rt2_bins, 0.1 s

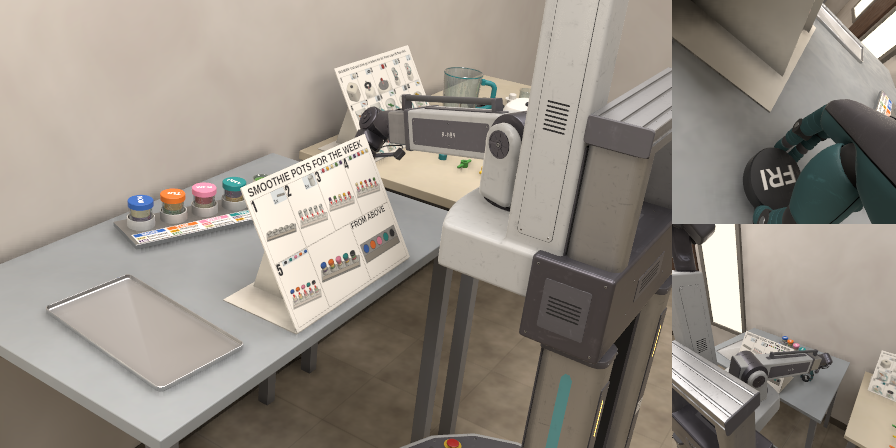R 521 -76 21, 0 0 -100, 3 100 0, 52, tips 15 13 122, 24 80 123, 7 79 123, -8 29 69, -16 30 60. Base. Camera -546 1528 914, 51 -74 -44, -80 -59 6

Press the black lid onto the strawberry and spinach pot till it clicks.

0 128 128 140 128 128 128 155 128 128 128 128 128 128 128 128 128 128 128 128 128 128 128 128 128 128
